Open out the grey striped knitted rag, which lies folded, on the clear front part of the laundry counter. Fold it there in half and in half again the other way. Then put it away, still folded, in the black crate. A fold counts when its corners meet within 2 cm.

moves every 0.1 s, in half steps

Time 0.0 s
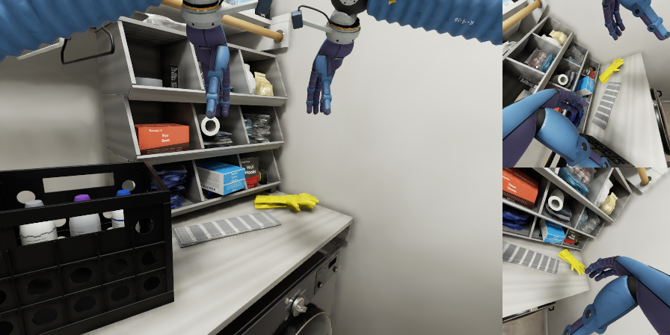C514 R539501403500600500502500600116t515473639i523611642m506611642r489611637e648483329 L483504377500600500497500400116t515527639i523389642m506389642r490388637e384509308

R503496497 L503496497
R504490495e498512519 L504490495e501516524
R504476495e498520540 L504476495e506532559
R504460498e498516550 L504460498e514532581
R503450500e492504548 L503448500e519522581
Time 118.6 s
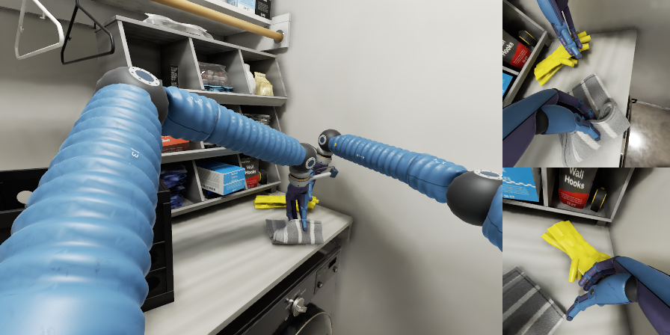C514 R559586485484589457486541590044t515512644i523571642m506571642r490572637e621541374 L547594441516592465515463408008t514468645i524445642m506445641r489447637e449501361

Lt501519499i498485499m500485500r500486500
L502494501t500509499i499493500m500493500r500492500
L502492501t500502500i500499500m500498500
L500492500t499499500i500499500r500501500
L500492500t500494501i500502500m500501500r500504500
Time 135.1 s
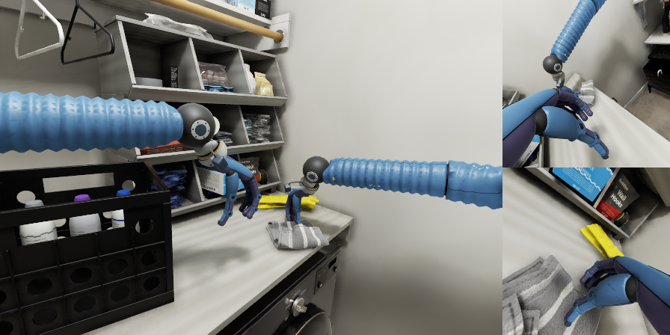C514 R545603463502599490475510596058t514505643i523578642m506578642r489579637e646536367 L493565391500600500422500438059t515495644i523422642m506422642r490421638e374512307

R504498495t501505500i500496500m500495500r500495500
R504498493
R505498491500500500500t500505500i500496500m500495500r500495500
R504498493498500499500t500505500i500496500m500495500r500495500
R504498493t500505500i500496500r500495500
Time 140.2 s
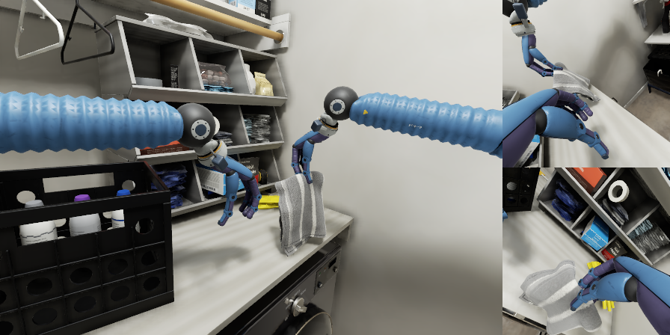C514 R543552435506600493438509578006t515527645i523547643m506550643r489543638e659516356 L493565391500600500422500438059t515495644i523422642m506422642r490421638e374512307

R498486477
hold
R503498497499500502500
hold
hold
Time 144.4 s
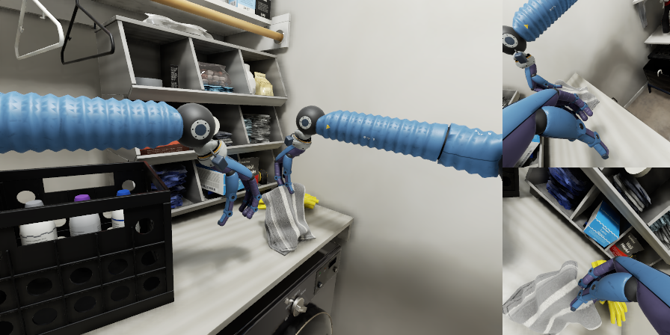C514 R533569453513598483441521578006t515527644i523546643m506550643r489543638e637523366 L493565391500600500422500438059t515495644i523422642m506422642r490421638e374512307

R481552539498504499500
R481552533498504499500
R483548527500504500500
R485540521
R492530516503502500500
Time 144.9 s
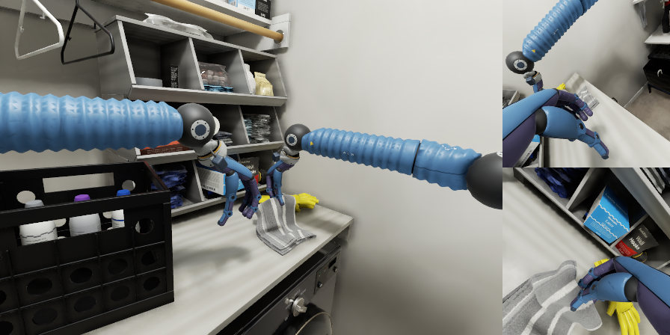C514 R528582462513597481444523580006t515527644i523546643m506550643r489543638e627531371 L493565391500600500422500438059t515495644i523422642m506422642r490421638e374512307

R496516507
R500504500500502500500
hold
hold
hold
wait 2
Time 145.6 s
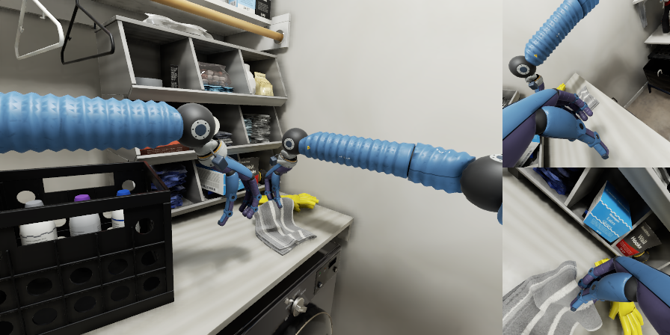C514 R527585463513597481445523580006t515527644i523546643m506550643r489543638e626532371 L493565391500600500422500438059t515495644i523422642m506422642r490421638e374512307

hold
R493512505
R483530514502502501500
R476544519
R477544522503502503500
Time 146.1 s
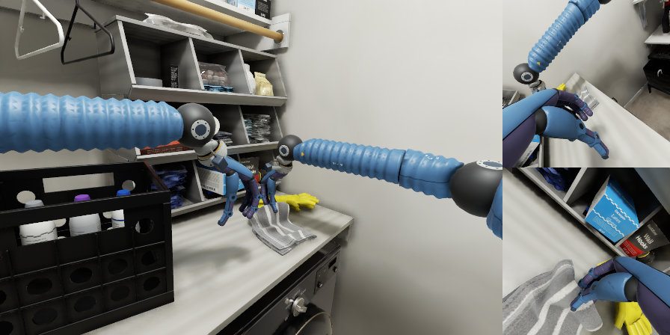C514 R523592467512598482446522581006t515527644i523546643m506550643r489543638e622536373 L493565391500600500422500438059t515495644i523422642m506422642r490421638e374512307

R478542518503502503500
R484534513504504501500
R485528509506502502500
R489524507505502504500t503542493
R495514503
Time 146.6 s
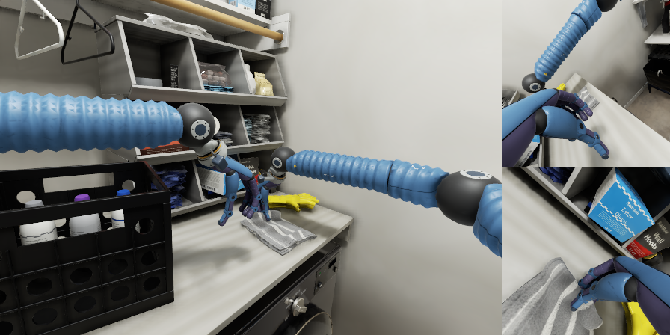C514 R518601471509598485447518583006t515527645i523546643m506550643r489543638e617541374 L493565391500600500422500438059t515495644i523422642m506422642r490421638e374512307

R500504500
hold
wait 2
R503494497t503536494i495482490m500490494r500502500
R501494498t501513500i499501497m500505498r500510500
R500494500t500487500i500518499m500522499r500531502
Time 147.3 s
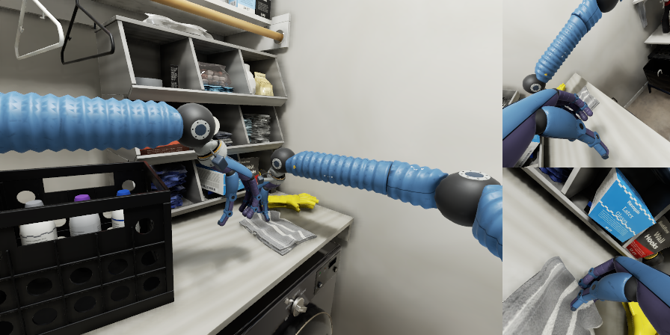C514 R518601471509598485447518583007t515528644i523549643m506552643r489546638e616542374 L493565391500600500422500438059t515495644i523422642m506422642r490421638e374512307

R500494500t500476499i500522499m500526499r500534500
Rt500471497i499527499m500522499r500523499
R501494498t500485498i499517500m500509500
R500492500t500497499i500508500
Rt500501500i500500501
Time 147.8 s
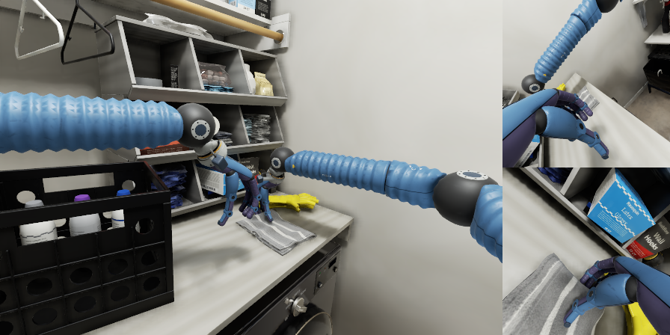C514 R517601472509598485447518583060t515504643i523579642m506579642r489579638e615542374 L493565391500600500422500438059t515495644i523422642m506422642r490421638e374512307

R500494500m500499500
R502494501i500499500
hold
R501494498
hold
hold
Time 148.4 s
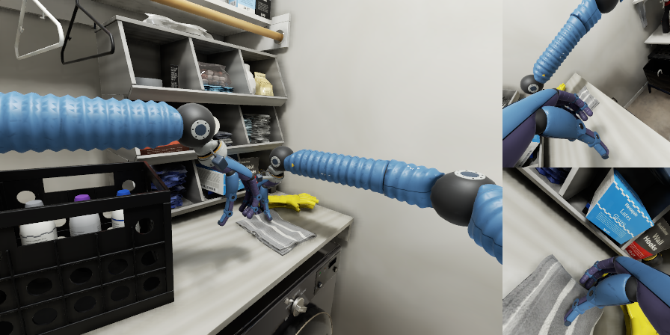C514 R517600472509598485447518583058t515505643i523578642m506578642r489579638e614542374 L493565391500600500422500438059t515495644i523422642m506422642r490421638e374512307

hold
R502474501504510501500
R502452504506522502500
R510448500507538504500e495456493
R524462493506550502500
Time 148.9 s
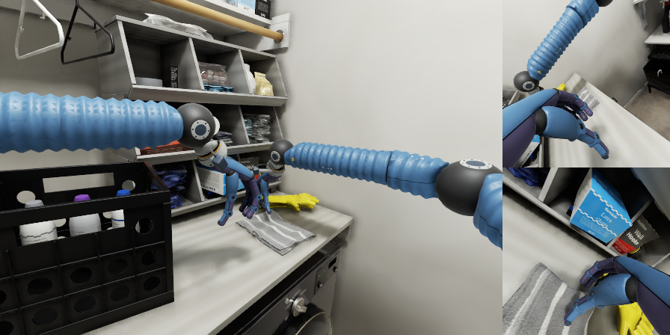C514 R518593473505599487465513593058t515505643i523578642m506578642r489579638e615536373 L493565391500600500422500438059t515495644i523422642m506422642r490421638e374512307

R536474491504560501500
R541488487503564500500
R544496487503566500500
R545498486503566500500
R547498484501568498500
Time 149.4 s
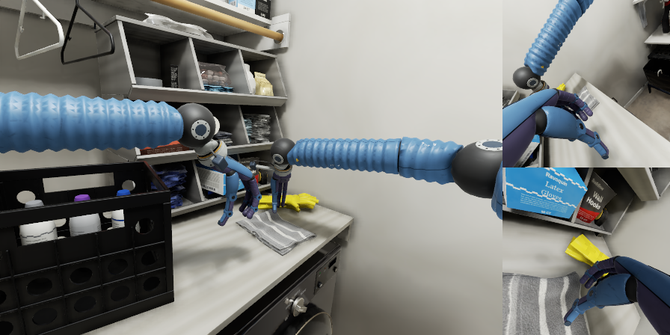C514 R527591471498599489516511598058t515505643i523578642m506578642r489579638e619525371 L493565391500600500422500438059t515495644i523422642m506422642r490421638e374512307

R545498483501568498500
R542498483501566498500
R541500485501562498500
R537500486500554500500
R533500488498544499500
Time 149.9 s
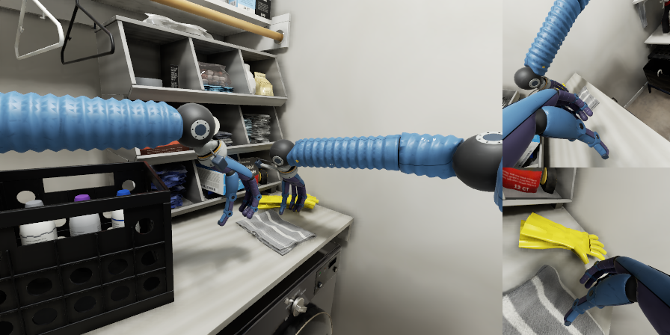C514 R538592468492600493570510571058t515505643i523578642m506578642r489579638e618521370 L493565391500600500422500438059t515495644i523422642m506422642r490421638e374512307

R526498490498530499500
R515498491500518500500
R508496494500508500500
R503496497
hold
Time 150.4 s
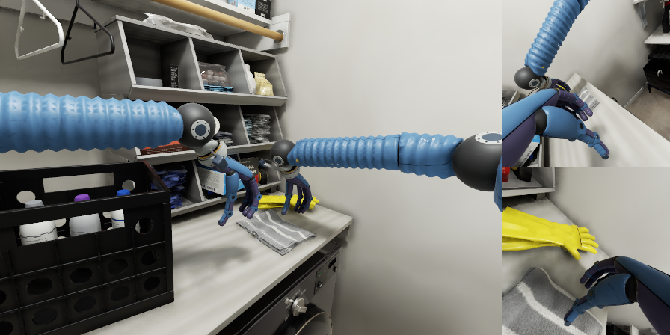C514 R540592467492600494578510562058t515505643i523578642m506578642r489579638e617521370 L493565391500600500422500438059t515495644i523422642m506422642r490421638e374512307

hold
hold
R504516495
R505534494500498500500
R505542494
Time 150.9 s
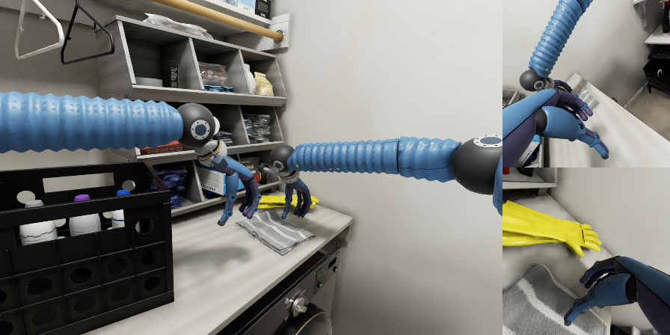C514 R541597466492600494577510563058t515505643i523578642m506578642r489579638e618523370 L493565391500600500422500438059t515495644i523422642m506422642r490421638e374512307

R505534494
R504528495
R503522497
R501512496
hold
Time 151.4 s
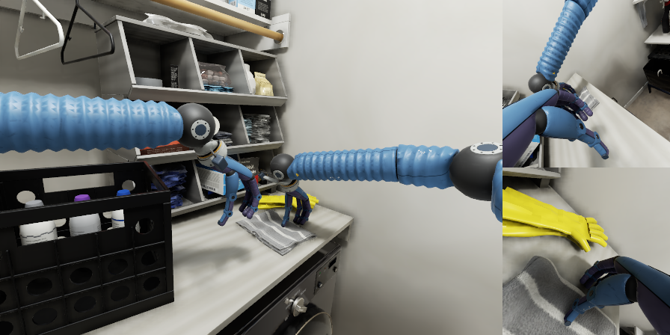C514 R541603466492600494577510563058t515505644i523578642m506578642r489579638e618526371 L493565391500600500422500438059t515495644i523422642m506422642r490421638e374512307

Rt500499500
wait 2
R501498496t500504500i500497500m500497500r500496500
R498498493t500505500i500495500m500495500r500495500
R495498493499498502500t500505500m500495500r500494500
R497498495t500505500i500495500m500495500r500494500
R499500494499500502500t500505500i500495500m500495500r500494500
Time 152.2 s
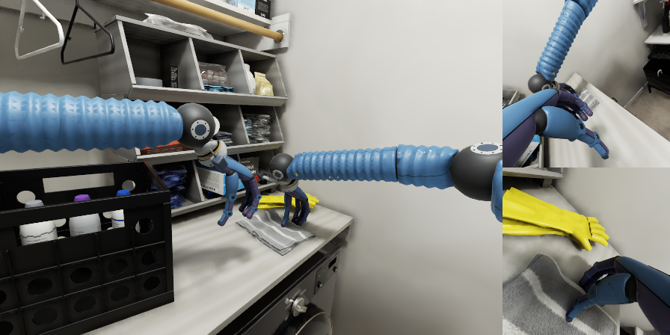C514 R540603465492599493577511563047t515511644i523572642m506572642r489572638e618527371 L493565391500600500422500438059t515495644i523422642m506422642r490421638e374512307

R499498494t500505500i500495500m500495500r500494500
R499498494499500502500t500505500i500495500m500495500r500494500
R498498493499500502500t500505500i500495500m500495500r500494500
R498500493497500503500t500505500i500495500m500495500r500494500
R498498493t500505500i500495500m500495500r500494500
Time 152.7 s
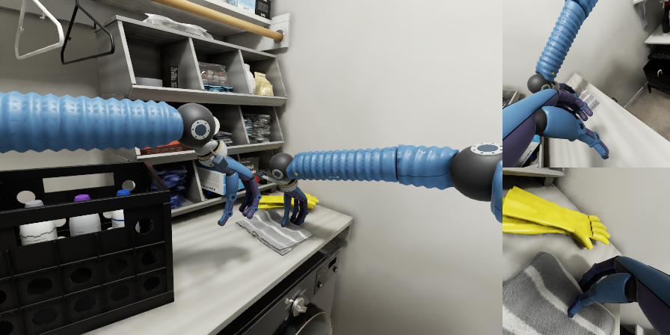C514 R539603464490599491577514563032t515518644i523564642m506565642r489562638e618527371 L493565391500600500422500438059t515495644i523422642m506422642r490421638e374512307

R498498493499500504500t500505500i500495500m500495500r500494500
R498498493499500504500t500505500i500495500m500495500r500494500
R499500494497500503500t500505500i500495500m500495500r500494499
R497498495496500505500t500505500i500494500m500495500r500494499
R497498495496500505500t499505500i500494500m500494500r500494500
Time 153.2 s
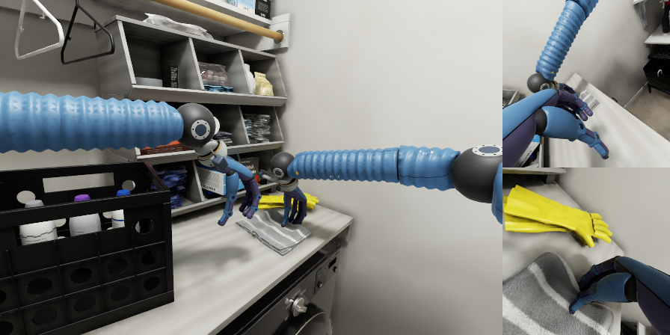C514 R537603463486598489576518562020t515523644i523558643m506558642r489553637e619528371 L493565391500600500422500438059t515495644i523422642m506422642r490421638e374512307

R498498493496500505500t500505500i500493500m500494500r500495500
R499498494495500506500t500505500i500493500m500494500r500495500
R499498494495500506500t500505500i499493499m500494500r500494500
R501500496496500505500t500505500i499492499m500494500r500495500
Rt501500500i499492499m500494499r501495500e487504503
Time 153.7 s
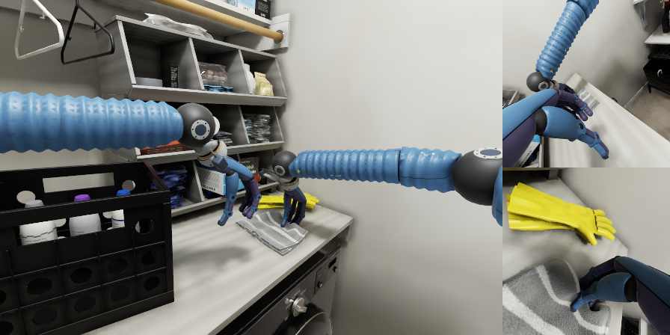C514 R536603462482597485575524562009t514526644i523551644m506549643r489545638e620529371 L493565391500600500422500438059t515495644i523422642m506422642r490421638e374512307

Ri500497499m500493499
Ri499496498m500496499
Rt501516500i497490495m500496497
Rt502532497i495482491m499493494
Rt503544493i494477488m499490493
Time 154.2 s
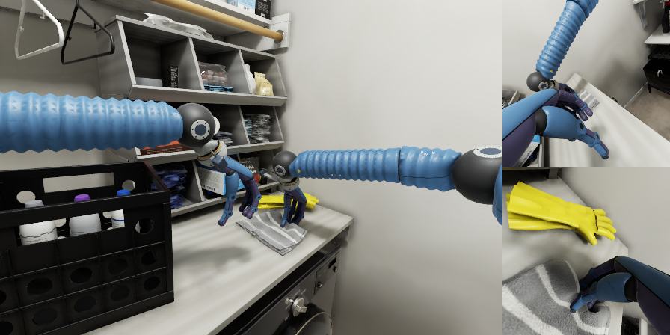C514 R536603462481597485575524562006t514525644i523547643m506545642r490542638e620528371 L493565391500600500422500438059t515495644i523422642m506422642r490421638e374512307

Rt504543493i495478488
R503498497
Rt504543493m500489494r500494496
R498488493501500498500
R490470487504502495500
R481454482509502492500
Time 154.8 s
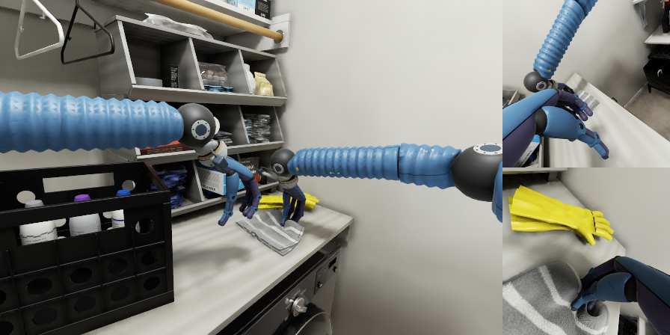C514 R535600461483598486576522561004t514528645i523547643m506546642r490539636e619527371 L493565391500600500422500438059t515495644i523422642m506422642r490421638e374512307

R477444478510502490500
R476442475509504489500
R478442477507504488500
R476444475506504489500
R470442473506504492500
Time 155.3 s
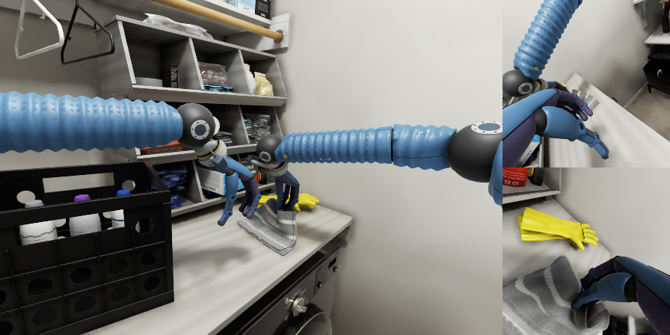C514 R529587456492599494579510560004t514528645i523547643m506546642r490538635e613516369 L493565391500600500422500438059t515495644i523422642m506422642r490421638e374512307

R467438471505504494500
R464434468504504495500
R463434467504504495500
R463434467504504495500
R461438468504504495500
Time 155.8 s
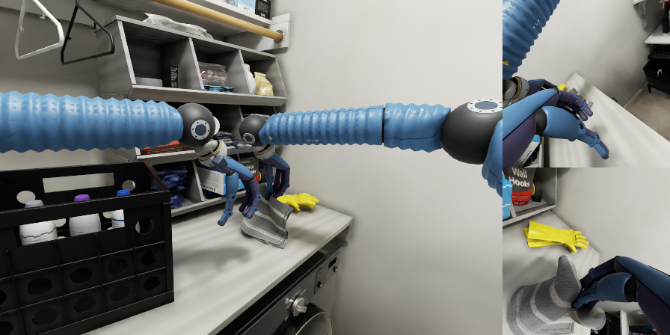C514 R518570448497600498582503557003t514529645i523547643m506546642r490538635e604507365 L493565391500600500422500438059t515495644i523422642m506422642r490421638e374511307

R464440471504504495500
R472452474501504496500
R482462480
R492476488
R498488493501500498500
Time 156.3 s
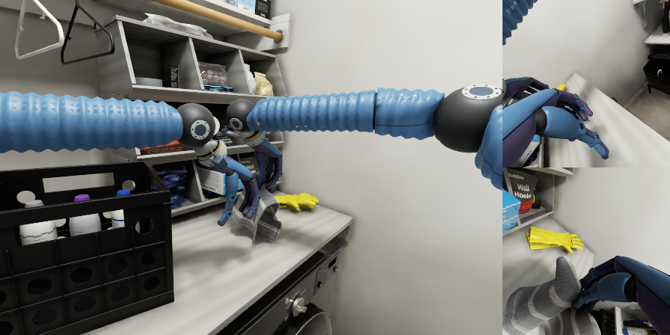C514 R512561444500600499583501555003t514529645i523547643m506547642r490538635e598502362 L493565391500600500422500438059t515495644i523422642m506422642r490421638e375511308

hold
hold
Rr500499500
hold
hold
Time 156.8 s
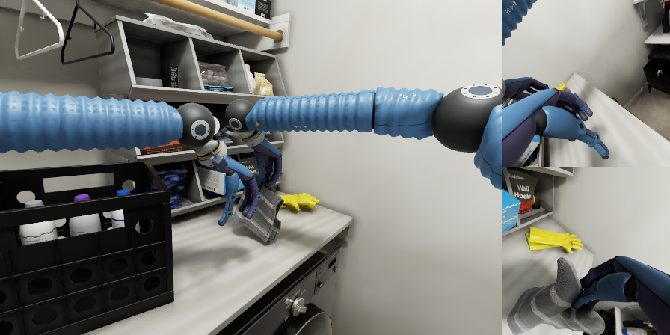C514 R512561444500600500583500555003t514529645i523547643m506547643r490537635e597501362 L493565391500600500422500438059t515495644i523422642m506422642r490421638e374511308

hold
hold
hold
hold
hold
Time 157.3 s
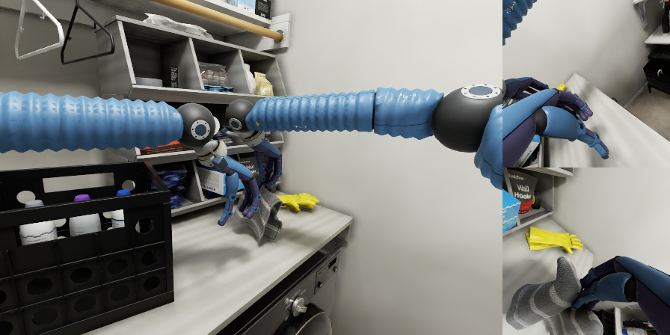C514 R512561444500600500583500555003t514529645i523547643m506547643r490537635e597501362 L493565391500600500422500438059t515495644i523422642m506422642r490421638e374511308

hold
hold
hold
hold
hold
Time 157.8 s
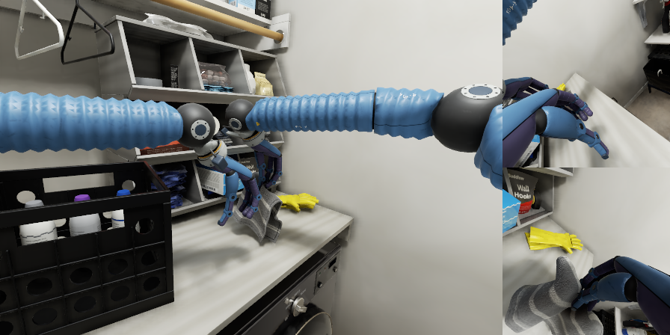C514 R512561444500600500583500555003t514529645i523547643m506547643r490537635e597501362 L493565391500600500422500438059t515495644i523422642m506422642r490421638e374511308

hold
hold
hold
hold
hold
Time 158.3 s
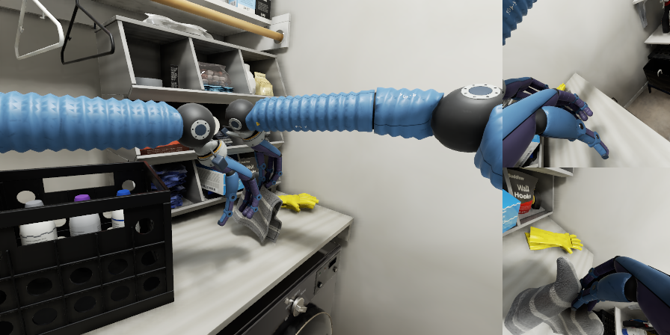C514 R512561444500600500583500555003t514529645i523547643m506547643r490537635e597501362 L493565391500600500422500438059t515495644i523422642m506422642r490421638e374511308

hold
hold
hold
hold
hold
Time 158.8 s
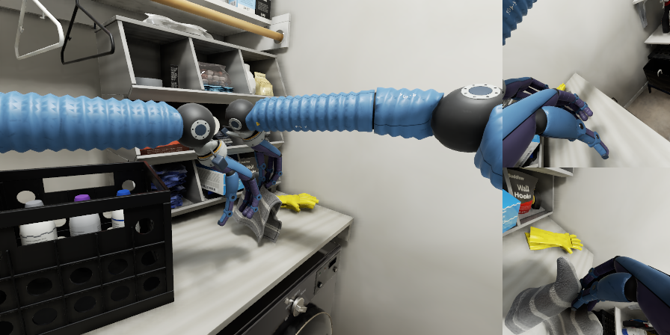C514 R512561444500600500583500555003t514529645i523547643m506547643r490537635e597501362 L493565391500600500422500438059t515495644i523422642m506422642r490421638e374511308

hold
hold
hold
hold
hold
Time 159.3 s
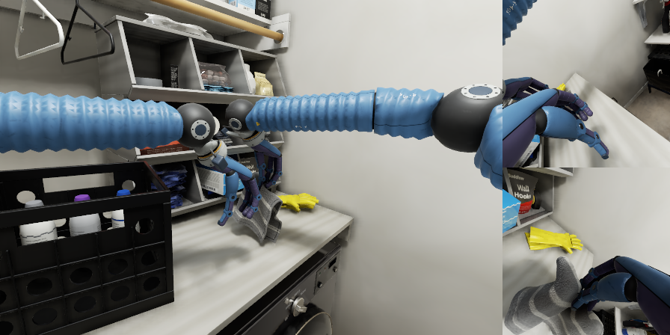C514 R512561444500600500583500555003t514529645i523547643m506547643r490537635e597501362 L493565391500600500422500438059t515495644i523422642m506422642r490421638e374511308

hold
hold
hold
hold
hold
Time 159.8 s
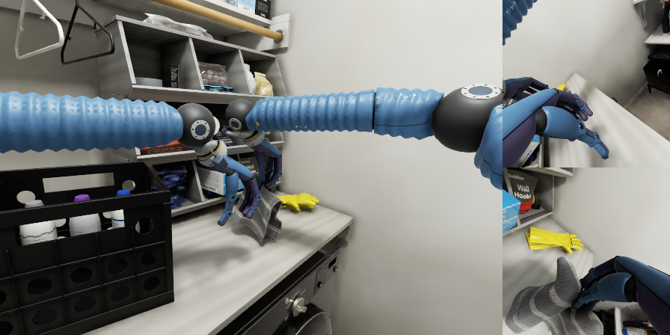C514 R512561444500600500583500555003t514529645i523547643m506547643r490537635e597501362 L493565391500600500422500438059t515495644i523422642m506422642r490421638e374511308

hold
hold
hold
hold
hold
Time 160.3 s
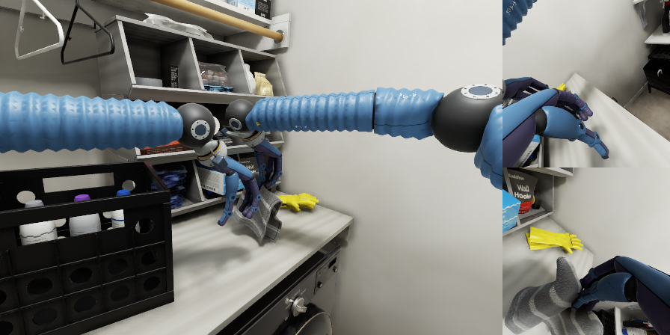C514 R512561444500600500583500555003t514529645i523547643m506547643r490537635e597501362 L493565391500600500422500438059t515495644i523422642m506422642r490421638e374511308

hold
hold
hold
hold
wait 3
R489488485
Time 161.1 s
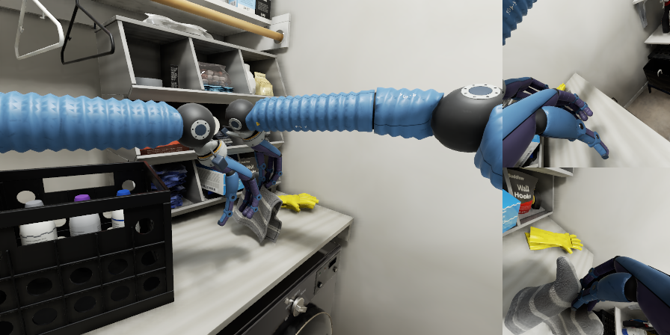C514 R512561444500600500583500555003t514529645i523547643m506547643r490537635e597501362 L493565391500600500422500438059t515495644i523422642m506422642r490421638e374511308

R473482473e475512502
R461476463e473528511
R464480465e478544518
R482498480e484538516
R508520499e497526510
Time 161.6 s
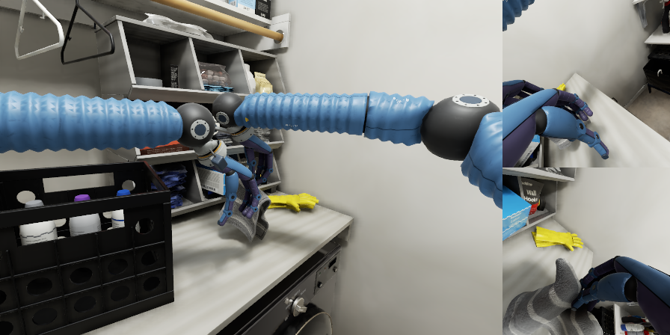C514 R504558437501600500583499555003t514529645i523547643m506547643r490537635e594506364 L493565391500600500422500438059t515495644i523422642m506422642r490421638e374511308

R530532514e508514506
R542536524500500503500e516516508
R547542528e520524511
R544546528499500502500
R540550527499500502500
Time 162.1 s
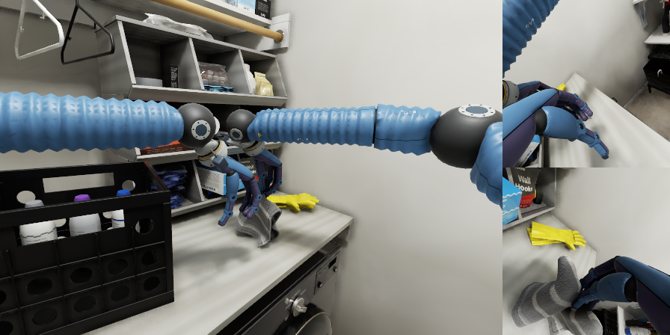C514 R514569444499600499583501555003t514529645i523547643m506547643r490537635e601510366 L493565391500600500422500438059t515495644i523422642m506422642r490421638e374512308

R540552527
R540552527500500503500
R541554526499500504500
R542552527
R542552527497500503500
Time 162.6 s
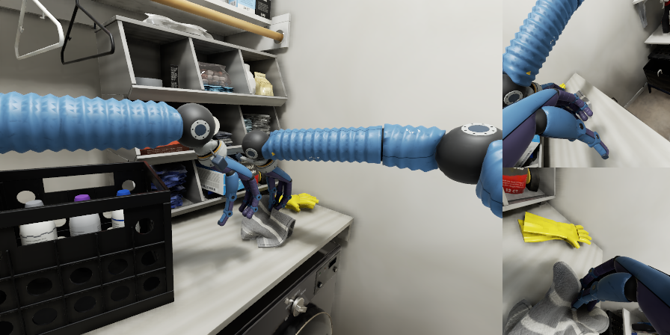C514 R523584452497600498584503555003t514529645i523547643m506547643r490537635e608519369 L493565391500600500422500438059t515495644i523422642m506422642r490421638e374512308

R543550530
R543548530499500504500
R541546529
R544542528499500502500
R542534527497500503500e512544510
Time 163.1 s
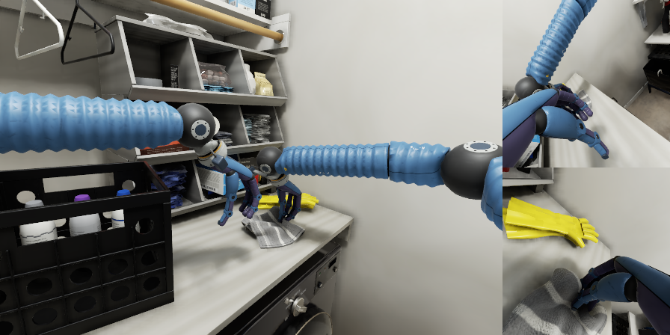C514 R534597460495600496583506555003t514529645i523547643m506547642r490537635e614527371 L493565391500600500422500438059t515495644i523422642m506422642r490421638e374512307

R539526525e512544510
R535518521500500503500
R529514518500500503500
R518506510
hold
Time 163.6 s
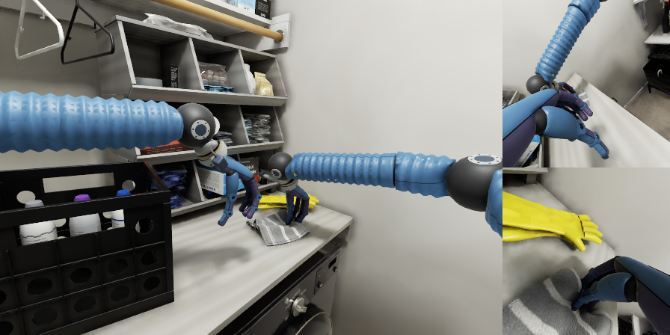C514 R541602466492600495583509555003t514529645i523547643m506547642r490537635e619533372 L493565391500600500422500438059t515495644i523422642m506422642r490421638e374511307

hold
hold
R504500498t504535494i495482490m499492495r500504501
R506498499t502512500i499501497m500507499r500515503
R506498499t502485500i502522499m500522500r499536504
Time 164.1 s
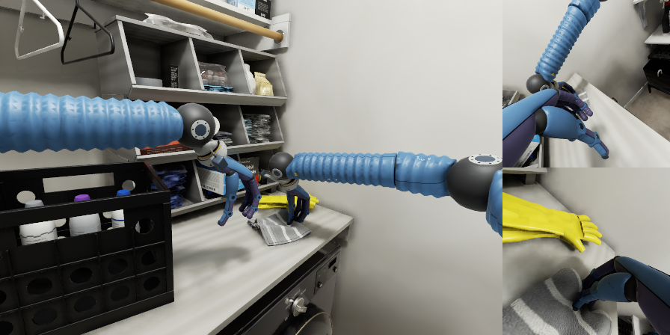C514 R542602466492600495583509555007t512531645i521552643m506552643r489547637e619533372 L493565391500600500422500438059t515495644i523422642m506422642r490421638e374511308

R504498498t503475499i503527499m501526500r500537502
R504496498t502470497i501527499m500521499r500524499
R503496497t501478497i500513500m500512500
R504494498t501487497i500503500r500502499
R504494498t500497499
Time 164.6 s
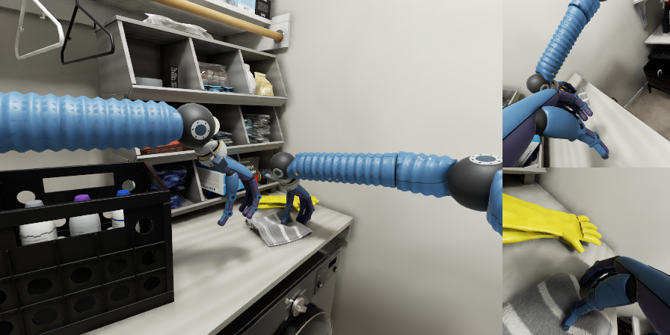C514 R543602467492600495583509555065t516498642i523579642m506578642r489578637e619533372 L493565391500600500422500438059t515495644i523422642m506422642r490421638e374512307

R506494499t500504501
R506494499t499506501
R506494499
R506494499
hold
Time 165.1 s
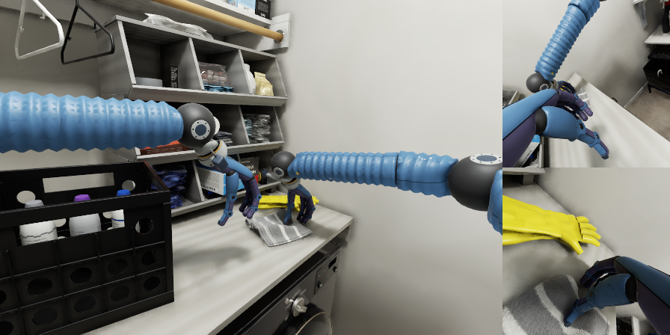C514 R543601467492600495583509555059t515504643i523578642m506578642r489579637e620532372 L493565391500600500422500438059t515495644i523422642m506422642r490421638e374511307

hold
hold
R503480497
R504464495
R511456486504498501500
R521458478509496505500
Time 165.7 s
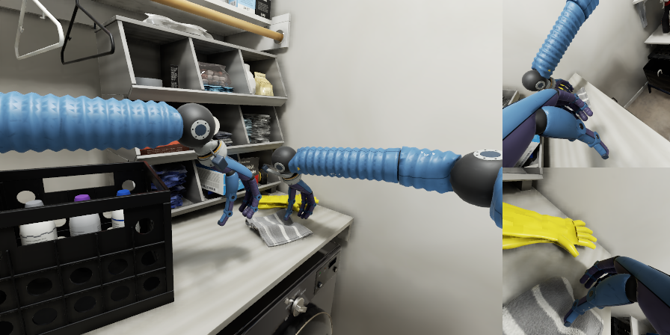C514 R544596467492600496583508555059t515504643i523578642m506578642r489579637e621529371 L493565391500600500422500438059t515495644i523422642m506422642r490421638e374511307

R531460469512494507500
R535466464514494509500
R529472467512496507500
R520482475509496505500
R510490488
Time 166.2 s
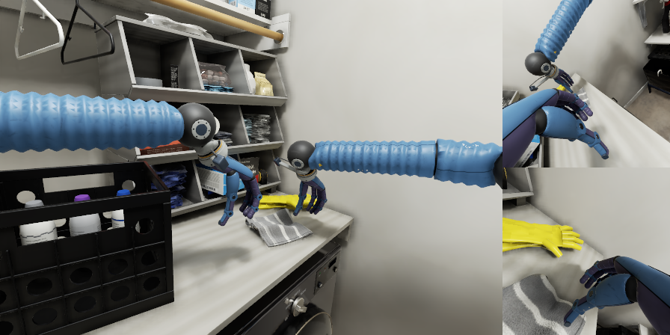C514 R550589460486599507580507560059t515504643i523578642m506578642r489579637e638524367 L494565391500600500422500438059t515495644i523422642m506422642r490421638e374512307

hold
hold
hold
hold
hold
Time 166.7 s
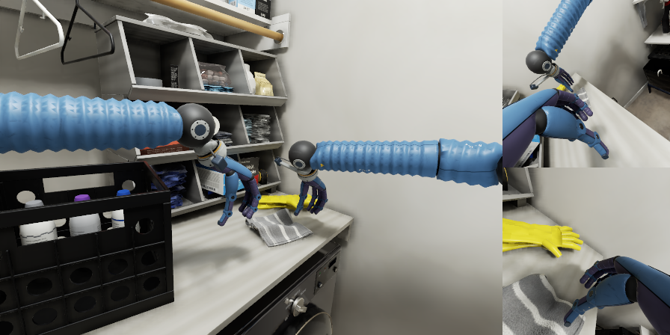C514 R551589460486599507580507560059t515504643i523578642m506578642r489579637e639524366 L493565391500600500422500438059t515495644i523422642m506422642r490421638e374512307

hold
L503496497
L503496497
hold
R503496497
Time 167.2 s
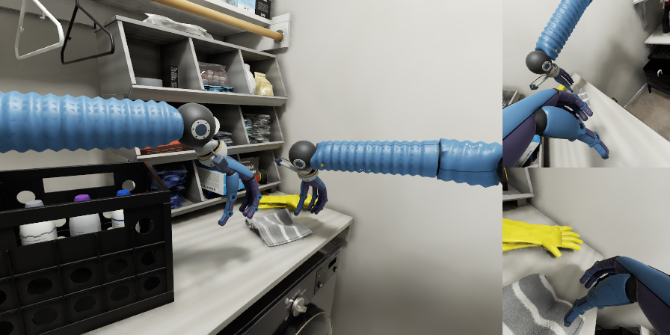C514 R551589460486599507580507560059t515504643i523578642m506578642r489579637e639524366 L493565391500600500422500438059t515495644i523422642m506422642r490421638e374512307

hold
hold
R505512488499504502500
R508530481497506500500 L503496497
R509542476496508499500
R509542476496508499500
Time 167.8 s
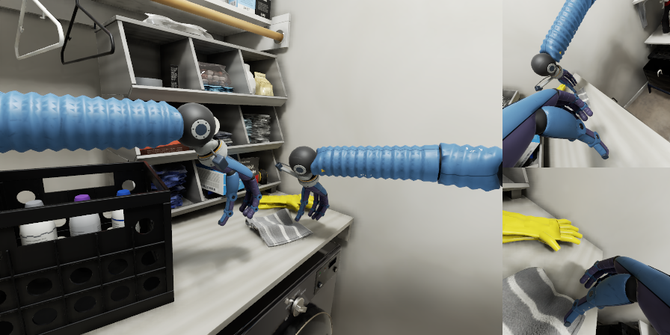C514 R552594457487599506582508557059t515504643i523578642m506578642r489579637e640526367 L493565391500600500422500438059t515495644i523422642m506422642r490421638e374512307

R507536479496506499500
R506526487
R504520493
R504518495
R503512497500502500500
